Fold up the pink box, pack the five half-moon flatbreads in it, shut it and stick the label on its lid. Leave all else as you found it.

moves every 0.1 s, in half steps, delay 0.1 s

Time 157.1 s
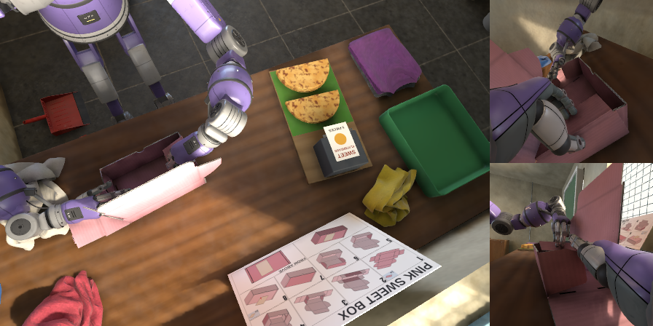C574 R422707285552565555583445488028t556604575i526641601m504654602r483645597e336669315 L474691306491599495587511549038t516481625i523428625m506427624r490457556e502671386

R492502503497492500500r499500500
R484506507494486498500r499501498
R490510499485490495500r499503496
R499514492480496493500r500502497
R503516490477498490500
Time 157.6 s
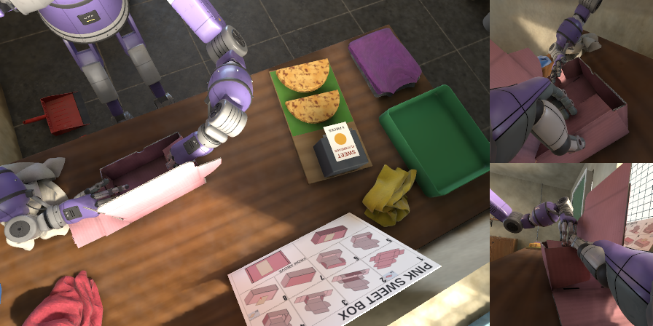C574 R420708286550569553582442498028t556604575i526641600m504654602r482644600e337669314 L474691306490599495587511549038t516481625i523428625m506427624r490457556e502671386

R503516490478500492500
R503518490481500494500i500503496
R505520491486500498500r500503497
R505522491487502500500t499499503i501503495
R505522491490502499500i501503495r500501498
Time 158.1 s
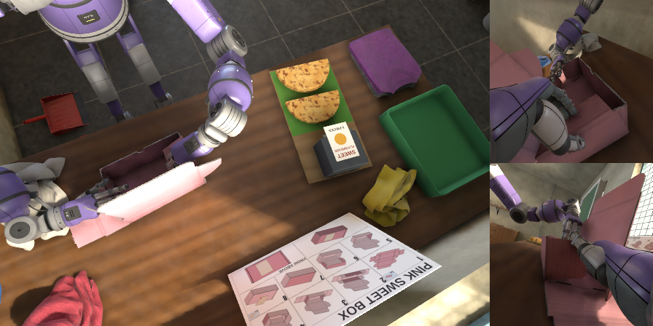C574 R421710282554573542578437508027t556606570i526641600m504654602r483645598e338670314 L474691306490599495587511549038t515481625i523428625m506427624r490457556e502671386

R506518490490502497500i500501498r500498501
R508512488490502497500t500498503i500500499r500499500
Rt501498502
Rt500499500i500500499r500500499
Rt500500499i501504495r500500501
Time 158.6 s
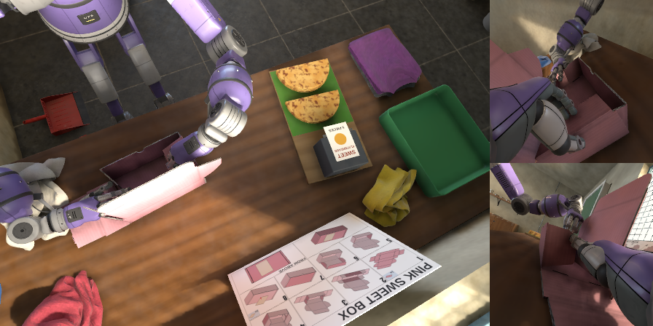C574 R422713280557575535576436512028t556603576i526639602m504654602r483644597e339671315 L474691306491599495587511549038t515481625i523428625m506427624r490457556e502671386

Rt499501499
Rt500501499
R502498501503500503500r499501499
R495478509513500506500i500503496
R488458516525500508500t499500500
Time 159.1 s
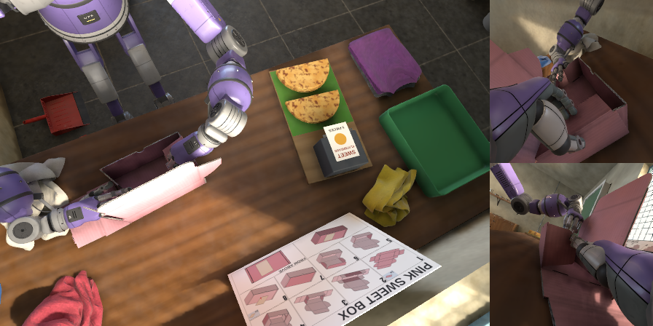C574 R422712281556575536577437511028t555604574i527641601m504654602r482645598e338670315 L474691306490599495587511549038t516481625i523428625m506427624r490457556e502671386

R484448528529500509500t500500501
R482452540529502509500r501500500
R474460552523504507500t501500500
R469474558515506505500
R467488564
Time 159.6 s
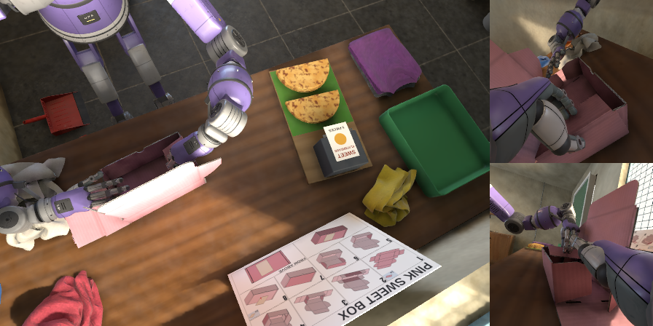C574 R416699292552569551582443495028t556604575i526641601m504654602r483645597e322663319 L474691306490599495587511549038t516481625i523428625m506427624r490457556e502671386

R469498561503502500500
R480502538
R494502510501500498500
hold
hold
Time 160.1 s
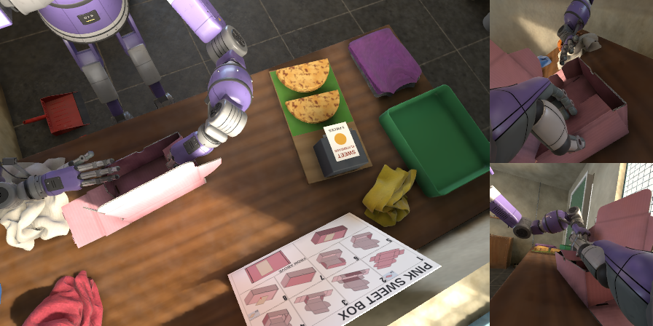C574 R411699302553568551582443492028t556604574i526641601m504654602r483645597e315660323 L474691306490599495587511549037t516481625i523429625m506428624r490457556e502671386

R501516498
R501528496
R504530493
R508524488
R511518481
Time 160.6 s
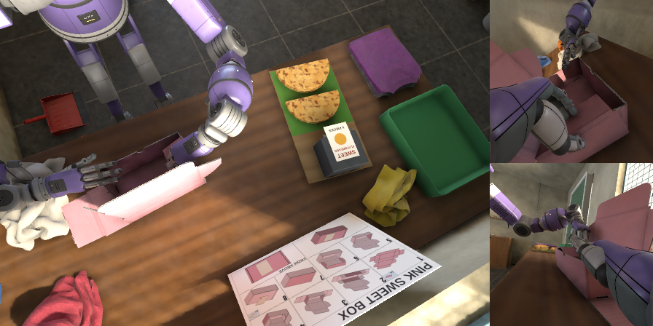C574 R412704301553567552581443492028t556604574i526641601m504654602r483646596e318664323 L474691306491599495587511549037t516481625i523429625m506428624r490457556e502671386

R511518478r498499501
R509522484r497498502
R505522491r496497503
R501518498
Rr495496505
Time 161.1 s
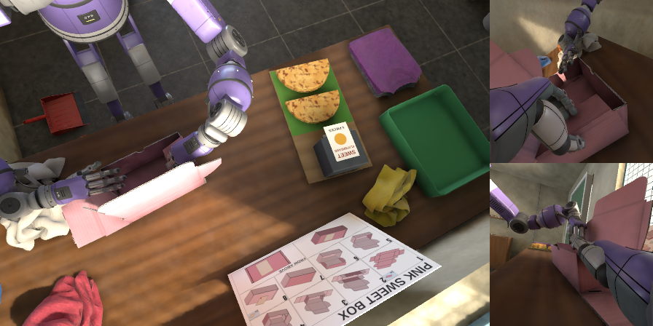C574 R414706297554568551581441493028t556604574i526641601m504654601r485649592e322666322 L474691306491599495587511549037t515481625i523429625m506428624r490457556e502671386

R500514500
Rm500499501r494495506
Rr494494507 Lt503460486
R499512502r494494508 Lt502470492i499511498m500510498r500501502
Rm500499502r494494508 Lt500491498i500499500m500498500r500502506
Rr495493509 Lt500507500i501490501m500490502r500502508
Rr495491511 Lt500509500i501488501m500489502r500500506
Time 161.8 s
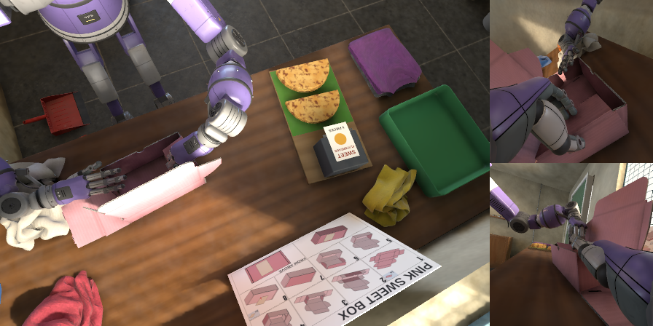C574 R414706297554568550580441493028t556604574i526641601m505653602r482650591e322666322 L474691307491599495587511549039t515481625i523428625m506427624r490459560e502670386

Rm500499501r495489513 Lt500510500i501487501m501488502r500501505
Rm499500500r495488513 Lt500506500i500495500m501492501
Rr495487514 Lt500501500i500500499
Rr496487513 L500502500500500500500i500502500
Rr498491509 L502494501492500512500
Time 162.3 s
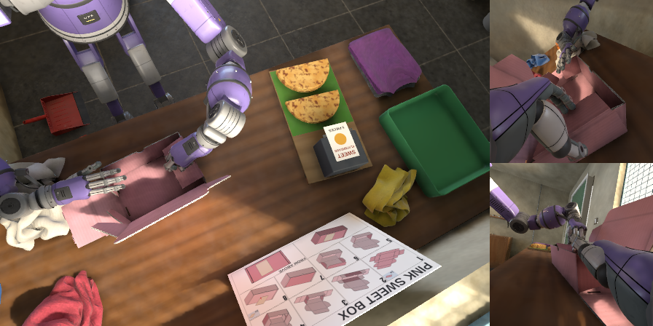C574 R414708297554568550581442493028t556604574i526641601m504653602r479641602e322667322 L474693307492600496587509549060t515490625i524416625m507413625r490460566e502671386

R500504500m501500500r499496503 L503488505484498525500m500501500
Rr499499501 L503486505481496531500m499502500
R500506500 L503488505482496530500m499503500
Rr500501500 L500492503490498518500t500495500i499502500r500500499
Rr501500500 Lt501488499i499505499m500504499r500500497
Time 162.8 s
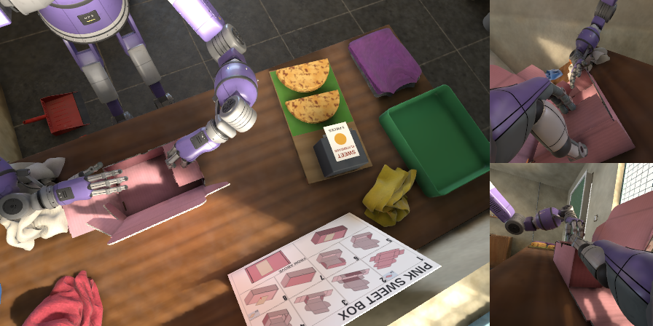C574 R414708297553568551581442492028t556604574i526641600m505653602r479639603e322667322 L474689307471594482581534548060t515491625i524417626m506415626r490460566e501676393

Rr501501499 Lt501481498i499508499m500507499
Rr502500500 Lt501485498r500500497
Rr502500500 L500502500i500506500m500506500r500500497
R500500500i500503496r502501500 Lt500496500i500505500r500500497
Rm500501499r502501499 Lt500499500r500500497
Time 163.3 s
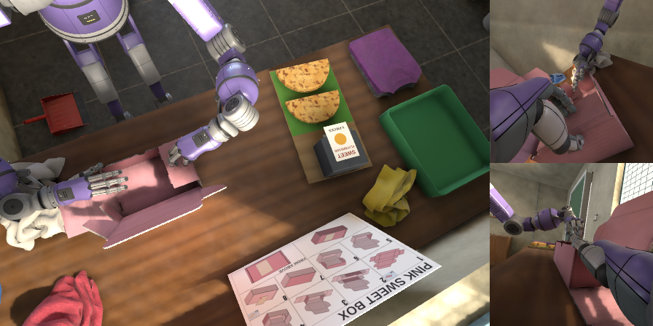C574 R414708297553568551581443492028t556604574i526641600m505654602r481641602e322667322 L474689307470594482581535548039t516477624i523424625m506422625r490460562e501676393

Ri500503495m499500500 L500502500500500500500r500499498
Ri500503496r501500500 Lt500499500
Rm500499501 Lt499500500r500499500
Ri500500499r500501498 Li500502500r500499502
Rr500501498
